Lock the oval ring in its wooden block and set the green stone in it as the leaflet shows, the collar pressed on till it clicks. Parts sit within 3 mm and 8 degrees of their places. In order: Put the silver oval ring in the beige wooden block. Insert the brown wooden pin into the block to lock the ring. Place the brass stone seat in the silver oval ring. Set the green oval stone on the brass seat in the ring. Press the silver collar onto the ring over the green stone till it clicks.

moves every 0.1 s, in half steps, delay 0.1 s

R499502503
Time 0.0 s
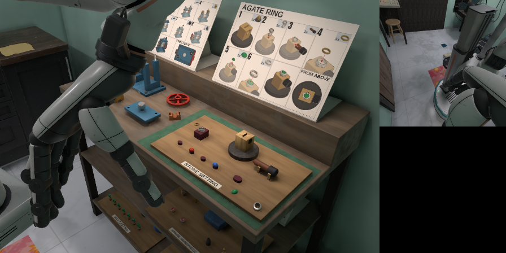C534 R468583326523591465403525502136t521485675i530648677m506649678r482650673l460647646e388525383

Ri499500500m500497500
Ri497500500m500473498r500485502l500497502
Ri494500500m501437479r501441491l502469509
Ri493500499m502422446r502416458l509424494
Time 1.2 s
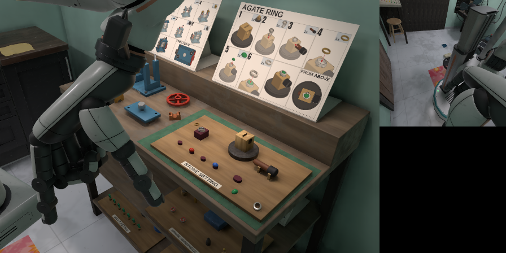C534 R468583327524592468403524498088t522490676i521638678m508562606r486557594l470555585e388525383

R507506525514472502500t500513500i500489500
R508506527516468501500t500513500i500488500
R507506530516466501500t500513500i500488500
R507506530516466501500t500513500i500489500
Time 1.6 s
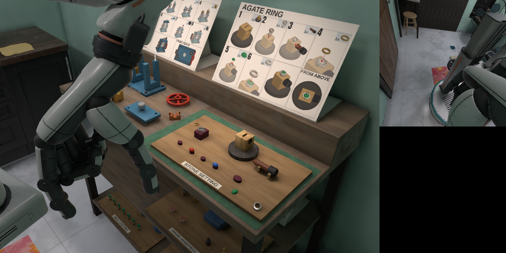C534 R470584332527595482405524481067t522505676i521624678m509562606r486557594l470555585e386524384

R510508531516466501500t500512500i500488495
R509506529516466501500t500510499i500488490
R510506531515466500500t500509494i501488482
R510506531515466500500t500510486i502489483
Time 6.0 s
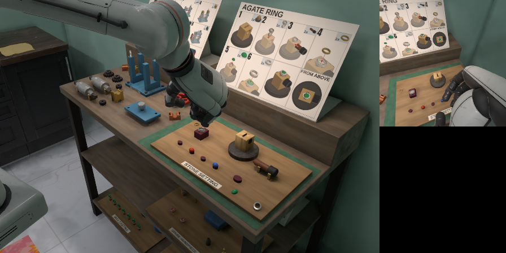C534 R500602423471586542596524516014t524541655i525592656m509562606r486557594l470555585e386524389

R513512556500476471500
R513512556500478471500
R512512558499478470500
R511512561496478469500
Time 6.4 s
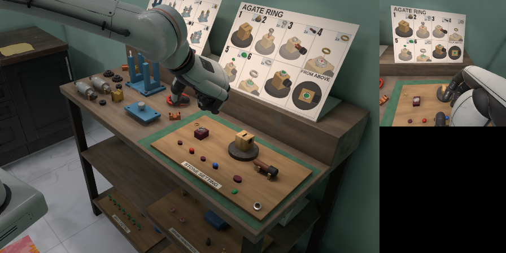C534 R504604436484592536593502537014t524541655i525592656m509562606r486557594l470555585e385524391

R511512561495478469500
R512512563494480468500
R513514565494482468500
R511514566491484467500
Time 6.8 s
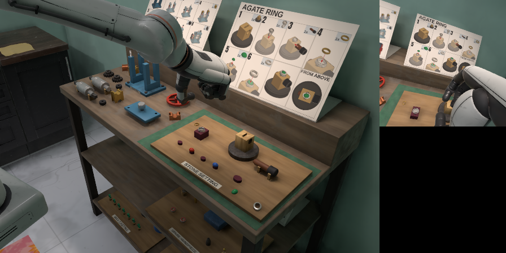C534 R507606446498595530586486550014t524541655i525592656m509562606r486557594l470555585e385524393

R512514567489484468500
R512514567487484468500
R512516567487486468500
R510514559487490473500
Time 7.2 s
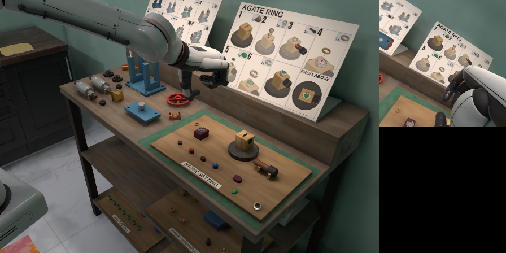C534 R512609460518596522573473562014t524541655i525592656m509562606r486557594l470555585e385524396

R506510546491494480500
R504506531494496487500
hold
hold
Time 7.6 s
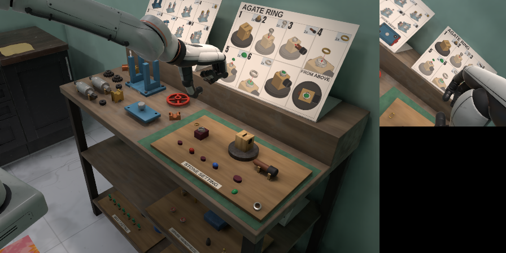C534 R514610467529594516567468567014t524541655i525592656m509562606r486557594l470555585e386524398

hold
hold
hold
R500504504
R501504506
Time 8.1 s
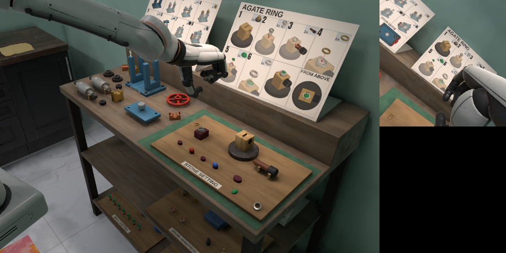C534 R514610467529594516567468567014t524541655i525592656m509562606r486557594l470555585e386524398

hold
hold
hold
R499508503
R499520503e500516500
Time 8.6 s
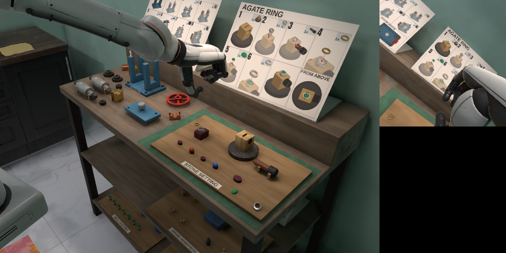C534 R514610468529594517567468567014t524541655i525592656m509562606r486557594l470555585e387525399

R499536503e500534500
R497548504e502544499
R499556503e504544500
R500552504e504542500
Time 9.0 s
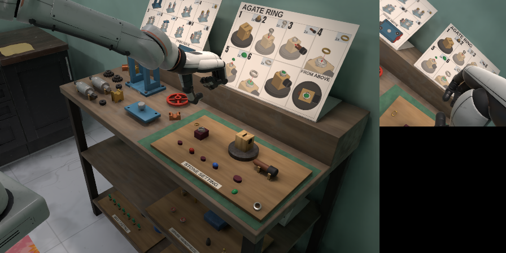C534 R514617468529594516567468567014t524541655i525592656m509562606r486557594l470555585e387530399

R500544504e502540499
R499540503e500540500
R499540503e499540498
R499542503e500542500
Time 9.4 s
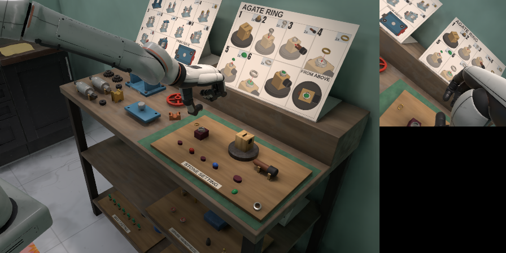C534 R514627468529594516567468567014t524541655i525592656m509562606r486557594l470555585e387539399

R499542503e500542500
R499540503e499542498
R499528503e497536499
Re497520499
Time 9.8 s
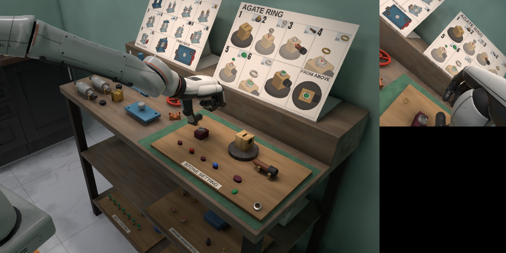C534 R514635468529594517567468567014t524541655i525592656m509562606r486557594l470555585e387548399

hold
hold
hold
hold
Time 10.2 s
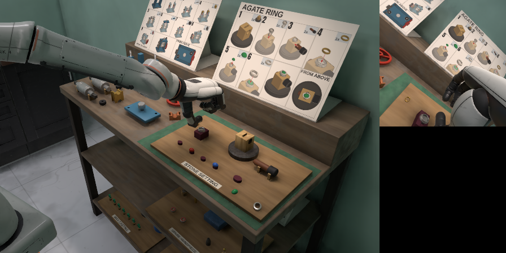C534 R514636468529594517567468567014t524541655i525592656m509562606r486557594l470555585e386551398

R502502504497498504500
R502502504494498511500
R503508501491500518500
R504514500487500524500
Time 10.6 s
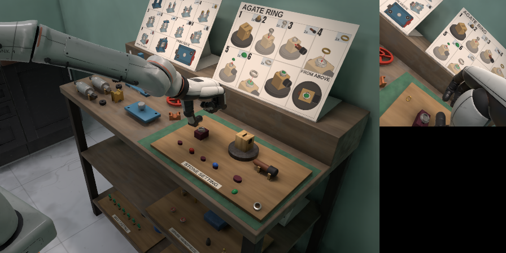C534 R514637468522597513568475569014t524541655i525592656m509562606r486557594l470555585e389552399

R506520499483502526500
R506526499483502526500
R505526502487500519500
R504522503489500514500
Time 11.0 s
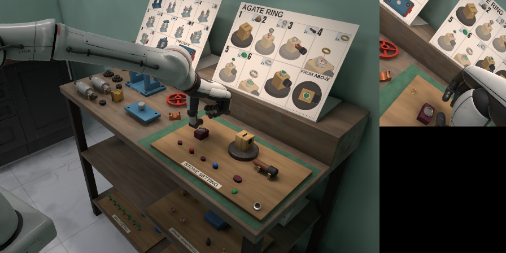C534 R514641467505600504571494570014t524541655i525592656m509562606r486557594l470555585e396554402

R501512502
R499506503
R499502503500500500500
hold
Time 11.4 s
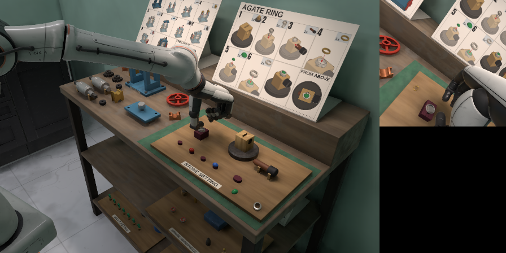C534 R514643466500600500572500570014t524541655i525592656m509562606r486557594l470555585e400556404

hold
R494510507
R487518515
R484526518
R489530514
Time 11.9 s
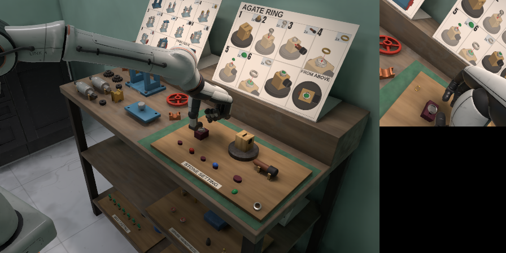C534 R513645468500600500572500570014t524541655i525592656m509562606r486557594l470555585e400556405

R494528507
R497522504
hold
R499506503
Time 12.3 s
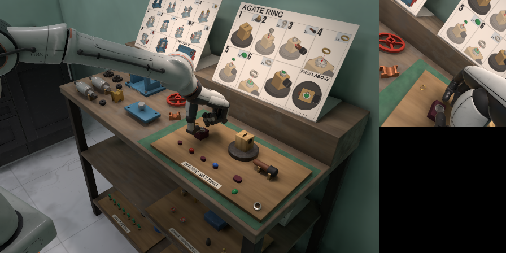C534 R511650469500600500572500570014t524541655i525592656m509562606r486557594l470555585e400557405

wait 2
Rt500504500i500497501
Rt500505500i500496501
Rt500505500i500495500
Rt500503500i500494500
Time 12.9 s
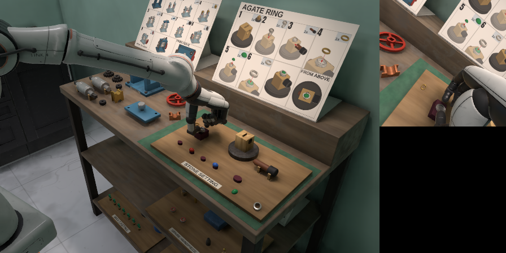C534 R511650469500600500572500570009t524545655i525589657m509562605r486557594l470555585e400557405

Rt500502500i501494500
Rt500502500i501495500
Rt500498500i501494500
Ri500494500
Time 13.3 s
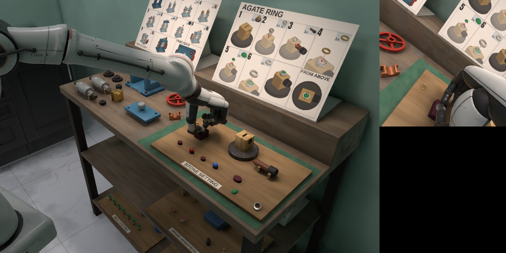C534 R511650469500600500572500570004t524547655i526583657m509561605r486557594l470555585e400557405

Ri500494500
Rt500502499i500499498
Rt500505498i500498497m500500498r500500498l500501498
Rt501507498i501496497m500499495r500500496l501500496
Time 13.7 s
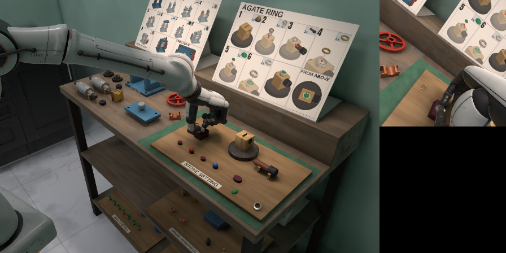C534 R511650469500600500572500570003t524546655i526579657m509561605r486557594l470555585e400557405

Rr500500496l501501496
Rt501507498i501494497m500500495r500500496l501501496
Rm500500495r500500496l501501496
Rr500500496
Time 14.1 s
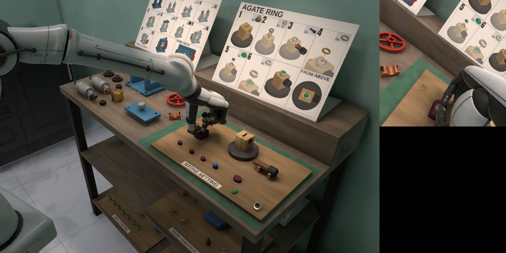C534 R511650469500600500572500570002t524547654i526580657m509561599r486557589l470556580e400557405

Rm500500496r500501496l500501497
Rm500500496r500501496l500501497
hold
R500504500m500501496r499501496l500501497
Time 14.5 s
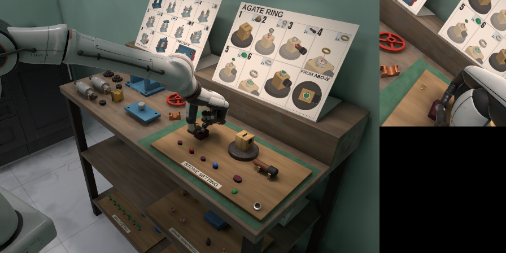C534 R511650469500600500572500570002t524547655i526580657m509561594r486558584l470558576e400557405

R500506500
hold
Rt500506498i501494497m500502498r500502498l500501498
hold
R499504503
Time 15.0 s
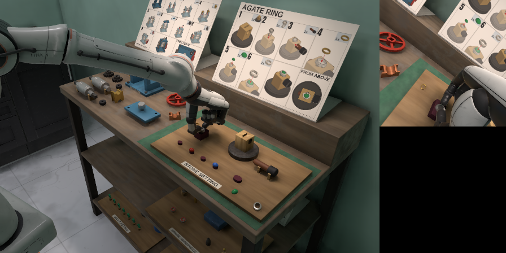C534 R511650469500600500572500570003t525547654i526580657m509564589r486560580l469559572e400557405

R499496503
R499484503
R499466503501500497500
R500454500503500492500
R508446494505502482500
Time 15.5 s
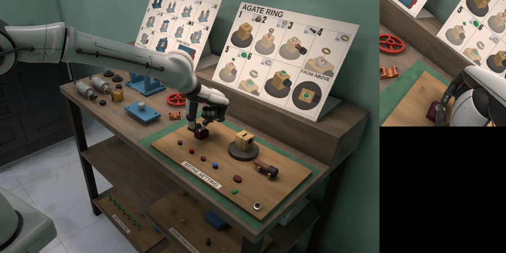C534 R511646469501600500572499570004t524547655i526580657m509564589r486560580l469559572e399556405

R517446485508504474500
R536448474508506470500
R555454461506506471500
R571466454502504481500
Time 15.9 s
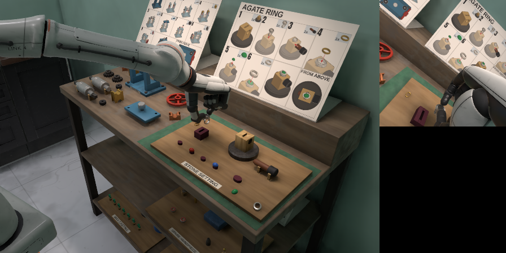C534 R516634465518598505572483567004t524547655i526580657m509564589r486560580l469559572e391552401

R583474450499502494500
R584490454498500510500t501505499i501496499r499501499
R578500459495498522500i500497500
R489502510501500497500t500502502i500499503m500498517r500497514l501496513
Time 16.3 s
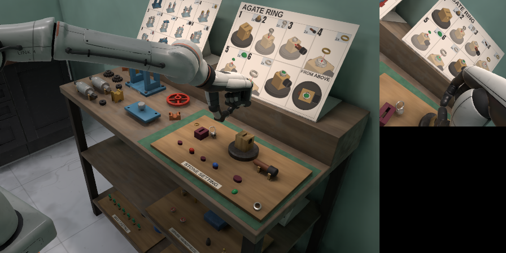C534 R534627455523597505572479566000t525553653i527575654m509564589r486560579l469559572e400556400

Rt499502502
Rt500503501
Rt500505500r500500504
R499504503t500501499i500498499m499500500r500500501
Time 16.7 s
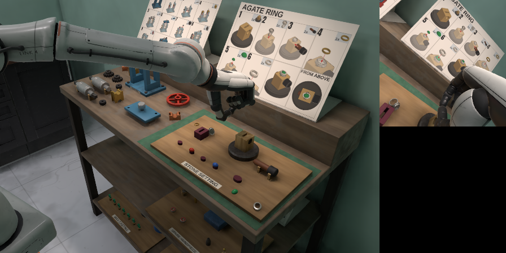C534 R532627456524597506572478566000t524555655i527574657m509561605r486557593l469555584e399555400

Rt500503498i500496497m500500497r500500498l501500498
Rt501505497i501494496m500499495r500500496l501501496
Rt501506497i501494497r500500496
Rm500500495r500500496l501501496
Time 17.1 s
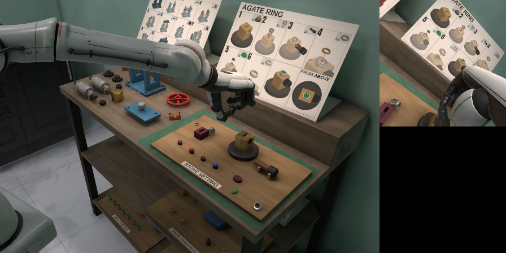C534 R532627455524597506572478566000t524556654i527573656m509562603r486557592l470556583e399555400

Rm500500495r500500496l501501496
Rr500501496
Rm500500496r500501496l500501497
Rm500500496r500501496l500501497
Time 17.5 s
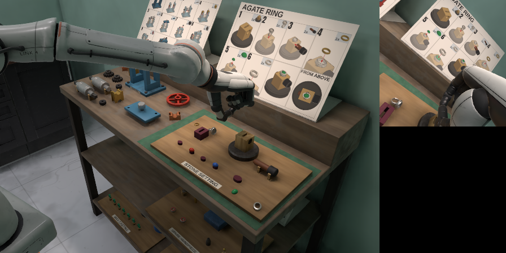C534 R532627456524597506572478566000t525557654i527573656m509561597r486558586l470557578e399555400

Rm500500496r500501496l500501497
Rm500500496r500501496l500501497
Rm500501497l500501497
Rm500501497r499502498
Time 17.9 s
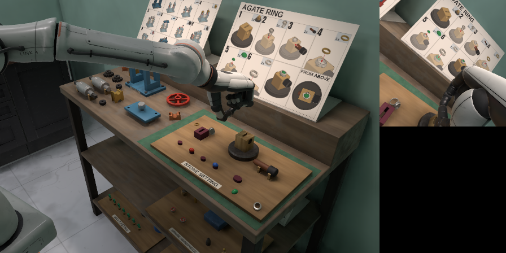C534 R532627456524597506572478566000t525557654i527573656m510561592r486559582l470558574e399555400

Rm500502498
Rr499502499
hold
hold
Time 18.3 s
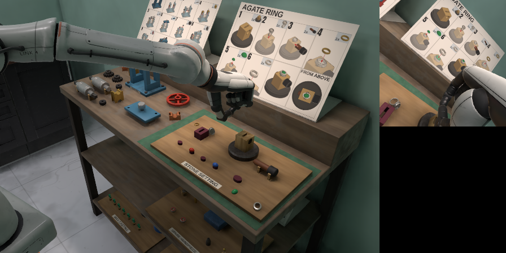C534 R532627456524597506572478566000t525557654i527573656m510563589r486560580l469559572e399555400

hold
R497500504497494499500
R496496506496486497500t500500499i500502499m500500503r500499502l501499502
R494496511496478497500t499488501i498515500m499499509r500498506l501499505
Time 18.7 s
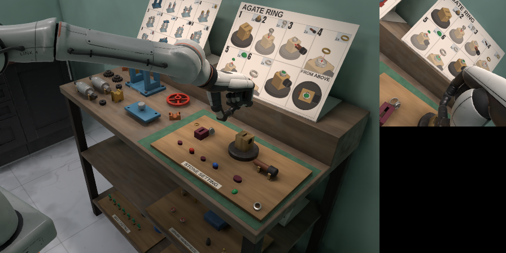C534 R532627456524597506571478567000t525557654i527573656m510564589r486561580l469559572e399555400

R492502517495472498500t499481501i497524501m499500510r500497511l501497510
R489508523495468498500t499479502i497519500m499499512r500498507l501498506
R488512526494466496500t499486502i498513500l500499503
R486516526494464496500t500494501m500499505r500500503l500500503
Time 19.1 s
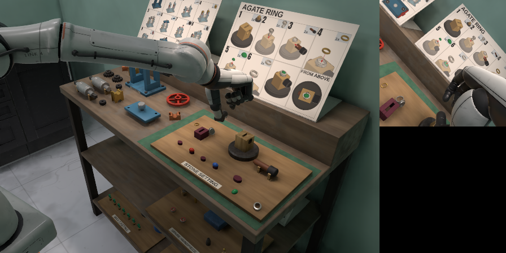C534 R531627459526596507555480581017t524540655i524594657m509563600r486558589l470556581e402556400

R486518526495464498500t500498499m500500502
R486524526496466500500i500501500r500500503
R486526526494466501500r500500502l501499502
R487530528493466503500
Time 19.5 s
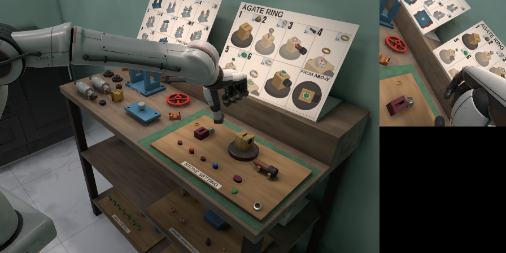C534 R528630464527596508532483593026t523533655i523599657m509562605r486558592l469556583e407559401

R487532528492466506500
R487536528491468509500
R489540529490468511500
R490544527488470517500
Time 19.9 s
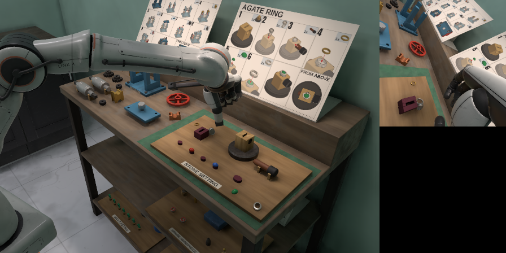C534 R525636469522597508507490599026t523533655i524599657m509562605r486557593l470555585e415565404

R492548526487472519500
R494550520490478520500
R497546517491482519500
R499538512493488514500
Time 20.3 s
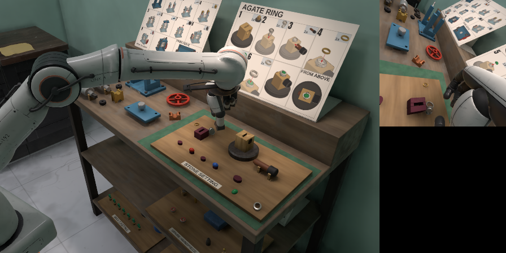C534 R523645474509600503487498599026t523533655i524599657m509562605r486557594l470555585e428579410

R498528510494494511500
R498516505
R499508503499498503500
hold
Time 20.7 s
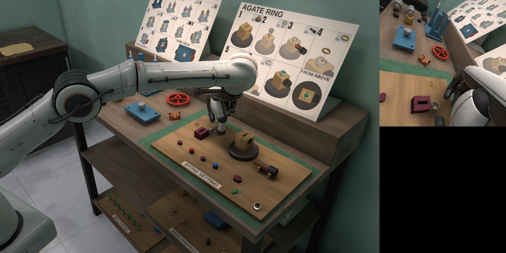C534 R522651475500600500481501598026t523533655i524599657m509562605r486557594l470555585e435589413

hold
hold
R495506504
R493508503
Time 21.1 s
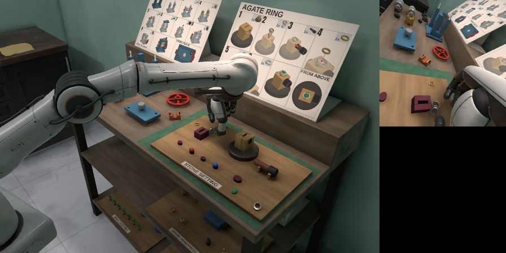C534 R522651475500600500480500598026t523533655i524599657m509562605r486557594l470555585e435589413

R491510504
R493510503
R495510503
R495510503
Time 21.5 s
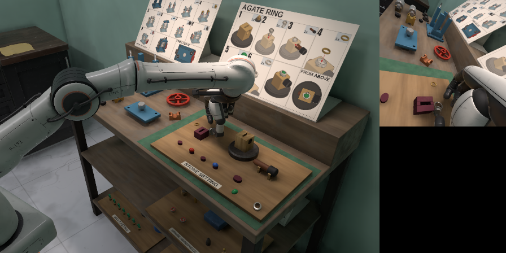C534 R521653475500600499480501598026t523533655i524599657m509562605r486557594l470555585e434588413

R495512503
R495512504500498500500
R497512504
R499514503
